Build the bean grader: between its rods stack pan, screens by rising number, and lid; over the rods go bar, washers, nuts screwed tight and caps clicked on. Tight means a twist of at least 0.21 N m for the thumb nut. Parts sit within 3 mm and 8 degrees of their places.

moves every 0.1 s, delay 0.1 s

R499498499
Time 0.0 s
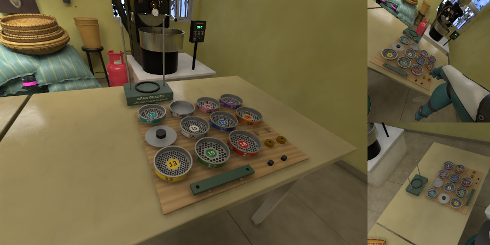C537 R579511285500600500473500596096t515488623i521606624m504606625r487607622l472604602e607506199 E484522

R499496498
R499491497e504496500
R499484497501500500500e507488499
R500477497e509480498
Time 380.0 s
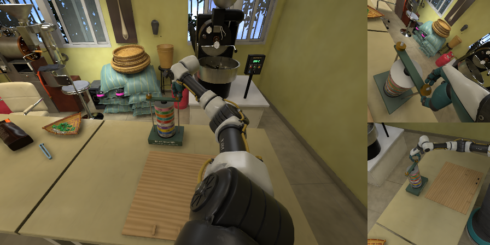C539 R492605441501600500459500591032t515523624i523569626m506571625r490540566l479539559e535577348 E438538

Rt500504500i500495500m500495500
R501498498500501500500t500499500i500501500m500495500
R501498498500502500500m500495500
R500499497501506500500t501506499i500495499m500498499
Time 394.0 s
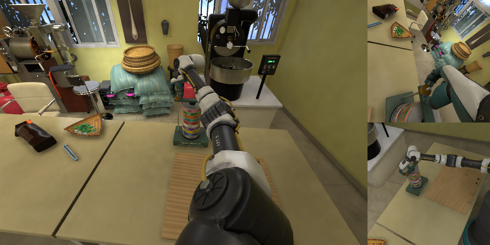C539 R491605442501600500429500570027t515525625i524568625m506567625r490540566l478539559e528575350 E438538

R500499498500505500500t500499500i500496501m500501500
R501498497500517500500
R501498497500530500500t501505500i499499500m500497499
R501498496500538500500t502515496i498495497m500492497r500500497l501501498
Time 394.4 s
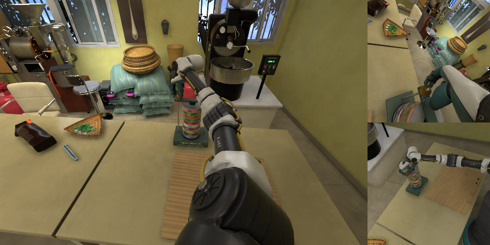C539 R491605442501600500436501577028t514523625i524565626m506566625r490540566l478539559e530576350 E438538

R500498497501540500500t502522494i498491496m500488496
R499498497501541500500t503524492i498488496m500488495l501501497
R499498498500542500500t506525491i498487496m499486494r500500497
R500498498500542500500t510525492i498489497l500500498
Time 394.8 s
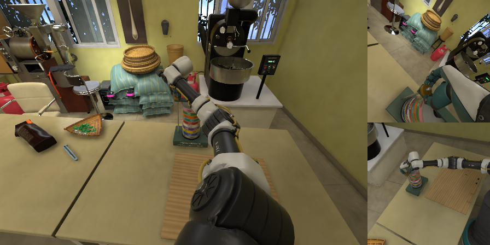C539 R491605442500600500491500600022t508527623i524564625m507565625r490540563l479540557e529582348 E438538

R501498498500542500500t515525492m498485494r500500497l500500498
R503498497500543499500t520525492i498492497m498484493r500500497l500500498
R503498497500541499500
R503497497500528499500t519525492i497494498m499483493r500501497l500501498
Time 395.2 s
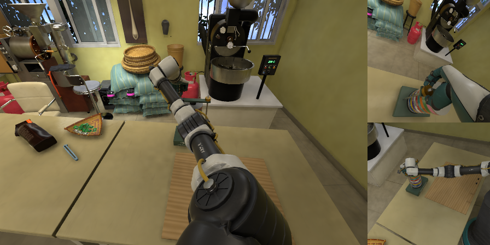C539 R491605442499600500546501589020t505528623i525560624m506567625r491540560l479540554e510585347 E438538

Rt520525492m500481492l500501498
R506497496500504499500t523525491
Rt524525491r499501499l500501498
Ri498490497m498484493r499501499
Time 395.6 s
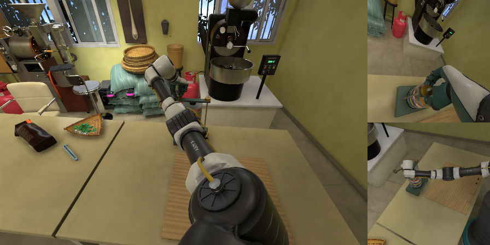C539 R491605442500600500560500580022t509527623i524563625m507565625r491541557l479541552e500581348 E438538

Rt510515496i499494498m499491496l500500499
Rt499502500i500499500m500499500r501499500l500499501
R500492498t498498500i500501500m501503500r501499501
R500482497t499496500i499504500m501505500
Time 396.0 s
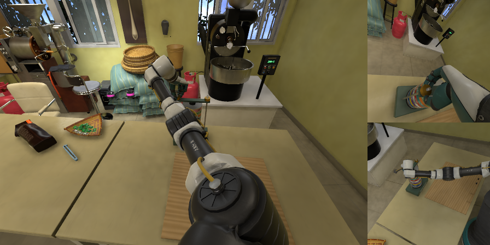C539 R491605442500600500560500580024t508526624i524564625m507565625r490541557l478541551e499581348 E438538

R497470493500501500500t502492500i500509500m500509500r500500502l501500502
R491462484t505490500i500512500m500511500r499500504l501499504
R484469474500499500500t506493501r499499503l500499503
R479490464500497500500l501498503
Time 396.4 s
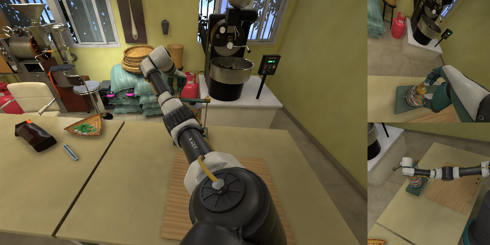C539 R489594439500600500561500579042t511517624i524574625m507575625r490541560l479540554e497578348 E438538

R478516460500494500500r500501504l500499503
R481536463499492500500t502501500m499500500r500501504
R485547468499490500500l500500502
R489552473499490500500r500500502l500500502
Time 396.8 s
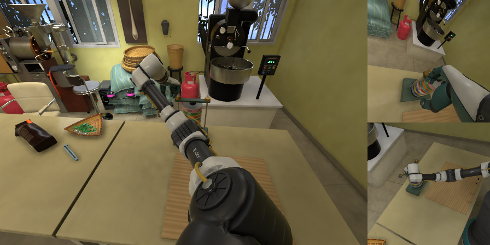C538 R481599427500600501556499583047t514516624i524577625m507578625r490541564l479539558e504591345 E438538

R492554476499490500500
R492555477499490501500r500499501
R492554476499490501500
R492553475500490500500
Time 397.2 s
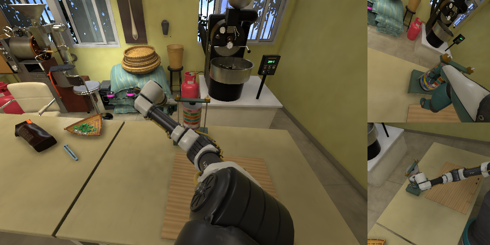C539 R476623416500600500542500591046t515516624i524577625m506578625r490540566l478539559e517603338 E438538

R494552473500490500500
R498549468500490500500
R502544463500491500500
R507538457500492501500
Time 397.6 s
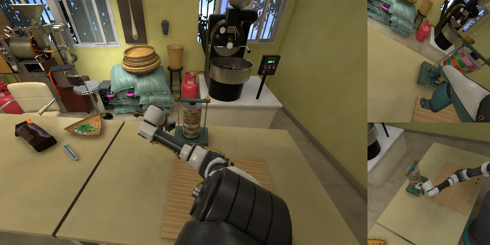C538 R475644405501600500530499596046t515516624i524577625m506578625r490540566l478539559e527612330 E438538

R511532453499493501500
R516525449499494500500
R519521446500495500500
R521516446500496500500
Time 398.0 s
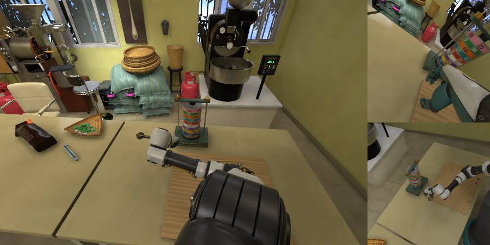C538 R480657386500600500520500598046t515516624i524577625m506578625r490540566l478539559e542616321 E438538

R522513446499496500500
R522510447499497500500
R523510447499497500500
R523511446499497500500
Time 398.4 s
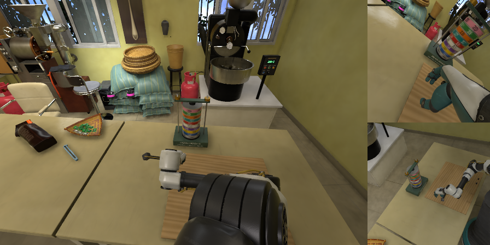C538 R489662365500600500516500599046t515516624i524577625m506578625r490540566l478539559e559613311 E438538

R522511447499496500500
R521511448500497500500
R519510454500497499500
R514508464
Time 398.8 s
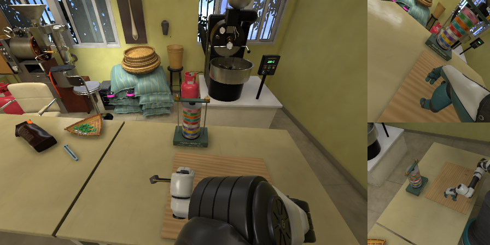C538 R498667344500600500511500599046t515516624i524577625m506578625r490540566l478539559e570614293 E438538

R508504477
R503502489500499500500
hold
hold
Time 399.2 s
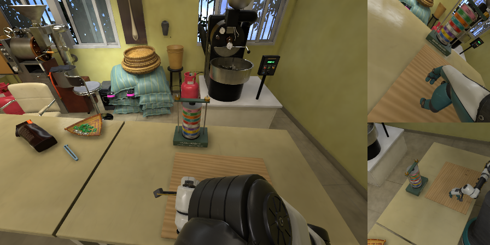C538 R502669336500600500509499600046t515516624i524577625m506578625r490540566l478539559e572615278 E438538

hold
R498498499
hold
B499500500
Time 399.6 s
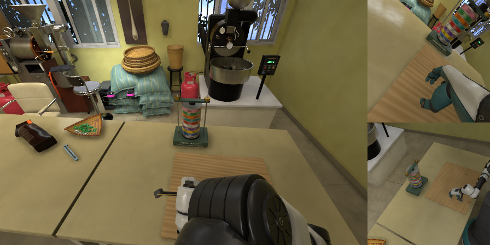C538 R502669336500600500509500600046t515516624i524577625m506578625r490540566l478539559e572615277 E438538

B492500500
B482499500
B472498500
B462498500
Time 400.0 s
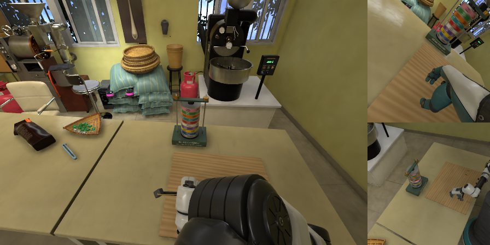C539 R503669336501600500509500600046t515516624i524577625m506578625r490540566l478539559e573615277 E438538

B453498500
B446497499
B441497499
B436497500
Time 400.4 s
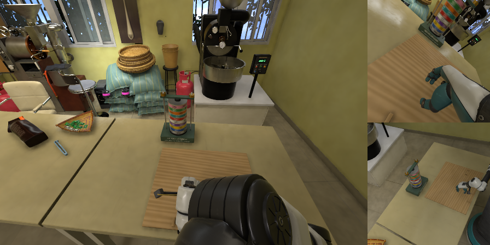C538 R502669336501600500509500600046t515516624i524577625m506578625r490540566l478539559e570615279 E438538

B434497500
B434497499
B434496499
B438496500
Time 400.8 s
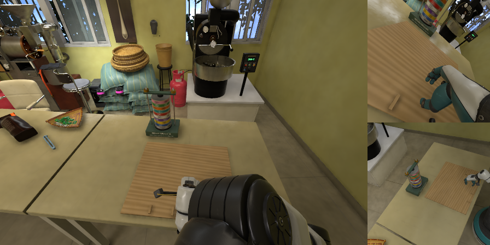C538 R502669336500600500509500600046t515516624i524577625m506578625r490540566l478539559e569615279 E438538

B441497500
B448498500
B456498500
B464498499
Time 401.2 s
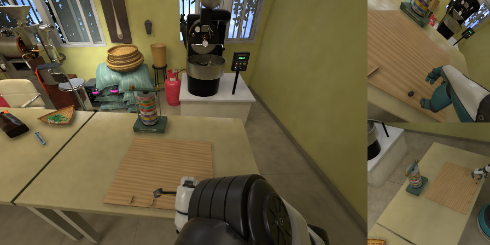C538 R501669337500600500509500600046t515516624i524577625m506578625r490540566l478539559e568616279 E438538

B474499499
B484499500
hold
hold
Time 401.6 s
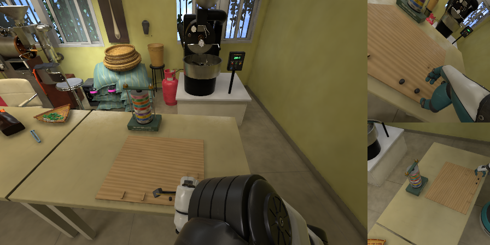C538 R500669337500600500509500600046t515516624i524577625m506578625r490540566l478539559e570616278 E438538

hold
hold
hold
hold
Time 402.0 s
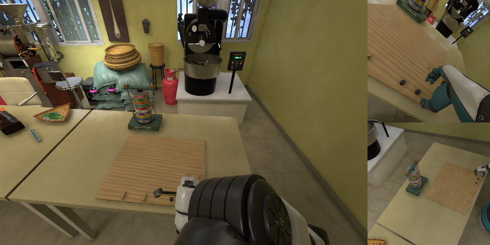C538 R502669336501600500509500600046t515516624i524577625m506578625r490540566l478539559e573616277 E438538

hold
hold
hold
hold
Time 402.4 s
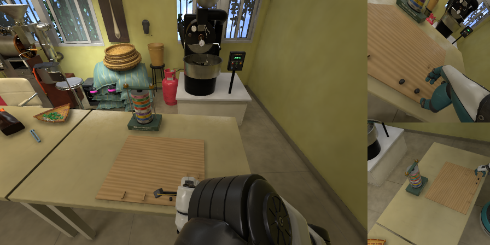C538 R501669336500600500509500600046t515516624i524577625m506578625r490540566l478539559e572615277 E438538

hold
R496505500t500505500i500495500m500495500
R493511500500499500500
R493514500m500495500
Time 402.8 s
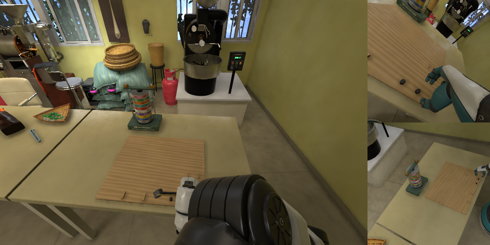C538 R501670336500600500509500600042t515518624i524575625m506575625r490540566l478539559e572616277 E438538

R494514500t500504500i500496500m500495500
R497513500t500499500i499500500m501500500
R498512500t500507499i499497500m500497499r500500499l501500499
R499512499t500502500m500499500r500500501l501500500
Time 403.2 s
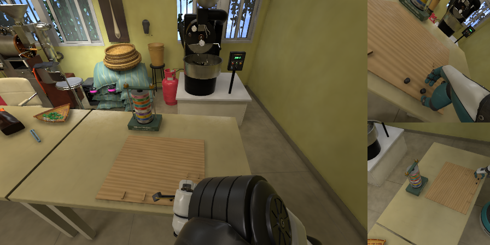C538 R500676337501600500508500600035t515522624i524571625m506571625r490540566l478539559e568619273 E438538

R499511499t501510498i500495499m500494498r500500499l500501499
R499506499t500499500i501500500m500501500r500500501l500500501
Rm500500501
R498499500t499496501i500502501m500502501
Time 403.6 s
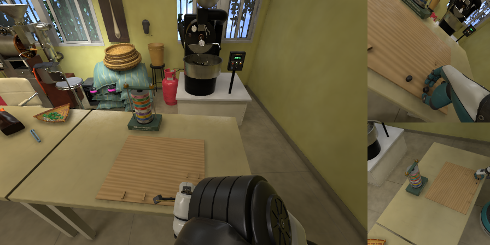C538 R500680337500600500508500600024t516528623i524567625m506567624r490540565l479539559e567620271 E438538

hold
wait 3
R498499501
hold
hold
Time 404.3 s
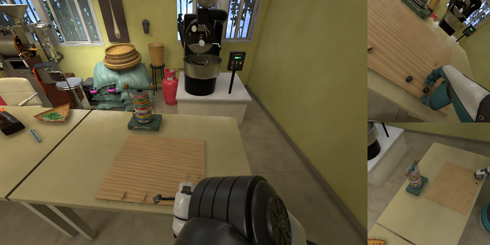C538 R499680337500600500508500600030t515524624i524570626m506569625r490540566l479539560e566621272 E438538

hold
Rt500505500i500495500m500496500
Ri500494500
Ri500494500m500496500
Rt500504500i500494500m500495500
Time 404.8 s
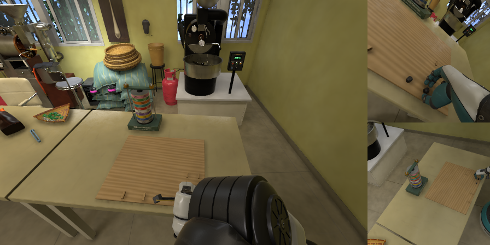C538 R499680337500600500508500600022t515528624i524565626m506566625r490540566l479539560e566621272 E438538

Rt500503500i500494500
Rt500503500i500494499m500495500
Rt500503500i500494499m500495500
Rt500504500i500494500m500495500
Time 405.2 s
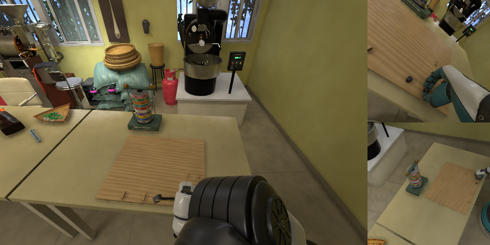C538 R499680337500600500508500600013t515532624i524558625m506561625r490540566l479539560e566621272 E438538

Rt500504500m500495500
Rt500499500i500501500m500498500
R499499500t500504499i499499499m500499499r500500499l500500499
Rt501509497i499497498m500497498r500500497l500501498
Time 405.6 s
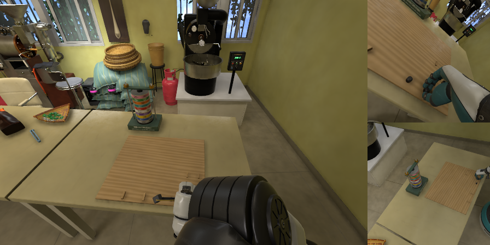C538 R499680337500600500508500600010t515532625i524555626m506557626r490540566l479539560e566621272 E438538

Rt501511497i499495498l501500497
Rt501508498i499496499r500500497l501501497
Ri499496499m500496498r500500497
Rr500500497l501500498
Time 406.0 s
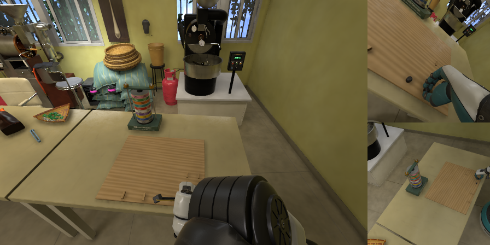C538 R499680337500600500508500600007t515534624i524555625m506558625r490540563l479539557e566621272 E438538

Rr500500497l500500498
Rt500508497r500500497l500500498
R498494499t500509497l500500498
R498485499i499495498r500501497l500501498
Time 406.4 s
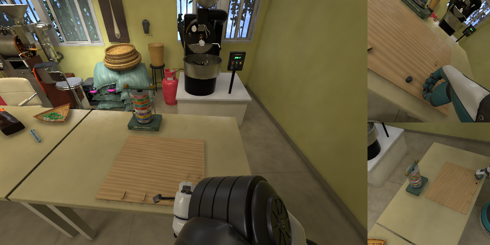C538 R499680337500600500508500600007t515534624i524555625m507558625r490540560l479540554e566621272 E438538

R497476505m499495498l500501498
R494469517
R490469530r500501499l500501499
R486475542t501510497l500501499
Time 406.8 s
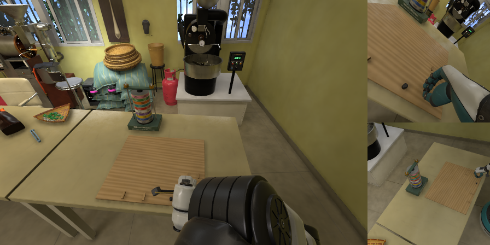C538 R498671342500600500508500600007t515534624i524554625m506557625r490541557l479541552e569618280 E438538

R484481549
R482483551r499501499
R482483551
R483483550r499501499
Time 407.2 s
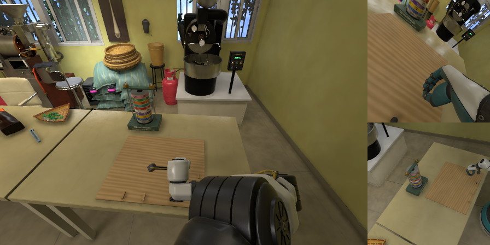C538 R493664358500600500508500600007t515534624i524554625m506557625r490542557l478542551e568608308 E438538

R483483549r500501499
R484483548
R486485542500501500500
R489488533
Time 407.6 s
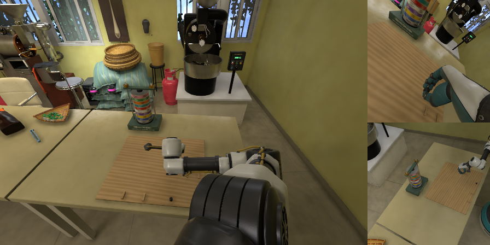C538 R486657380501600500508500600007t515534624i524554625m506557625r490543556l478542551e561600325 E438538

R492493520
R496496509
hold
hold
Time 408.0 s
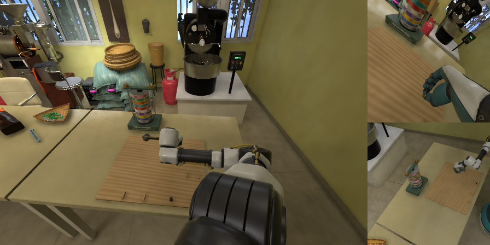C538 R484655388500600499509501600007t515534624i524554625m506557625r490543556l478542551e555601327 E438538

hold
hold
B503500500
B509500500
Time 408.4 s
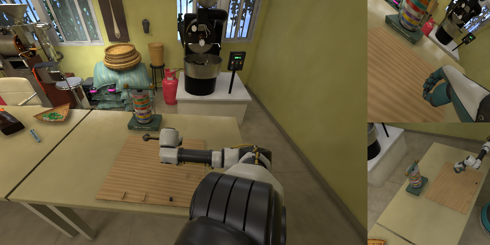C538 R484655388500600500509500600007t515534624i524554625m506557625r490543556l478542551e555601328 E438538

B517500500
B523499500
Rt500510497 B530499501
B536499501
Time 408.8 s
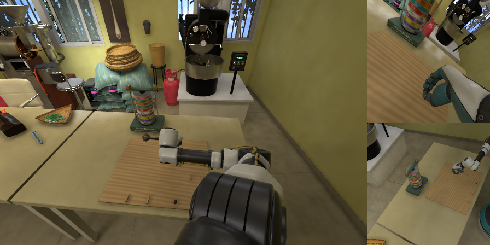C538 R483655388500600500509500600007t515534624i524554625m506557625r490543556l478542551e555602327 E438538

B540499500
B543499500
B547499501
B549499501
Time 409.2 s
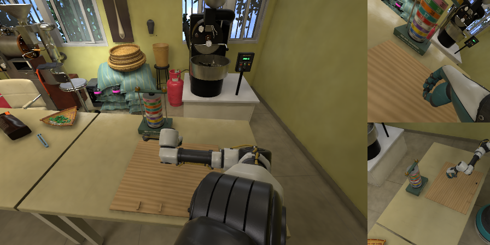C538 R484655388500600500509500600007t515534624i524554625m506557625r490543556l478542551e555602327 E438538

B550499501
B551499501
B550499500
B547499500
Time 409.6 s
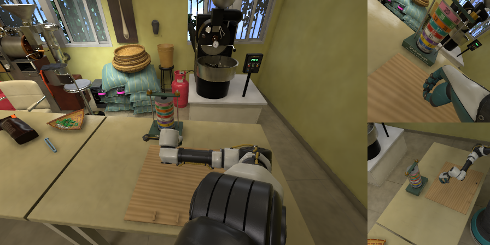C538 R484655388500600500509500600007t515534624i524554625m506557625r490543556l478542551e555601328 E438538

B544499501
B541499501
B536499500
B530499500
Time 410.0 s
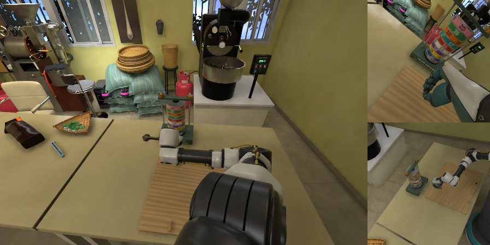C539 R484655387501600500509500600007t515534624i524554625m506557625r490543556l478542551e556601327 E438538

B523500501
B517500501
B510500500
hold
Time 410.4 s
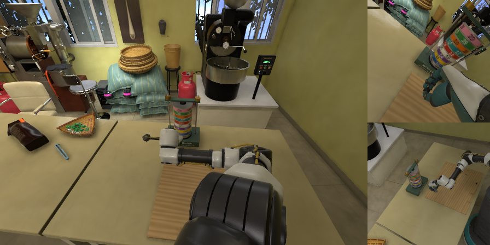C539 R484655387501600500509500600007t515534624i524554625m506557625r490543556l478542551e557601327 E438538

hold
R499491504
R494483512500501500500
R488473522
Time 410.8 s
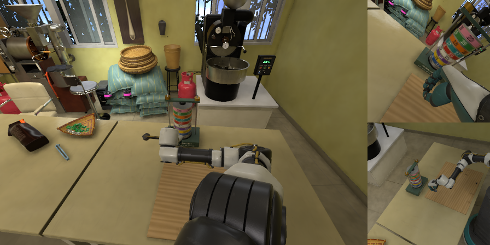C538 R483653389500600500509500600007t515534624i524554625m506557625r490543556l478542551e555601328 E438538

R486466529500502500500
R486461532
R486458533501502500500
R488456532501502500500
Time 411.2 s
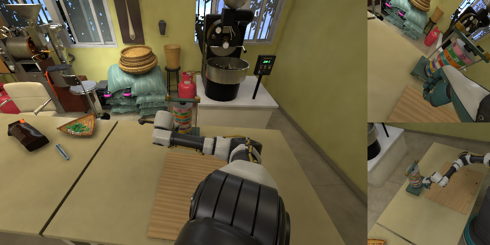C538 R479640400500600500511500599007t515534624i524554625m506557625r490543556l478542551e549598334 E438538

R489455531
R492453529
R494451528
R498450525
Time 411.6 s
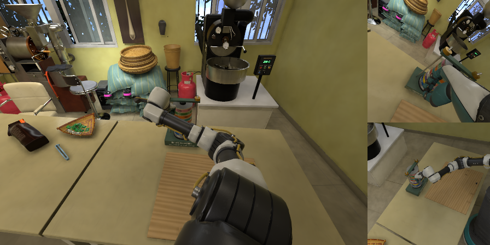C538 R475622413500600500513500599007t515534624i524554625m506557625r490543556l478542551e535599339 E438538

R501450524
R503451527
R504454531501499499500
R505458536501498500500
